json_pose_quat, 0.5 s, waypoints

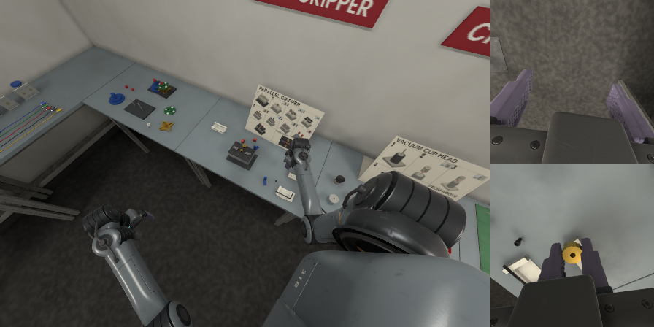R 267 -531 948, 0 0 -100, -19 -98 0, 24. L 587 173 1056, 0 0 -100, 0 -100 0, 94. Base. Camera 200 -49 1791, 29 -35 -89, -77 -64 0
{"right": {"position": [0.267, -0.531, 0.948], "rotation": [0.001, 0.995, -0.097, -0.002], "gripper": 0.024}, "left": {"position": [0.587, 0.173, 1.056], "rotation": [0.000, -1.000, 0.000, 0.000], "gripper": 0.094}, "base": [0.000, 0.000, 0.000]}

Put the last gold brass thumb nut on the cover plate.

{"right": {"position": [0.373, -0.479, 0.965], "rotation": [-0.001, 0.904, 0.427, 0.001], "gripper": 0.000}, "left": {"position": [0.587, 0.173, 1.057]}}
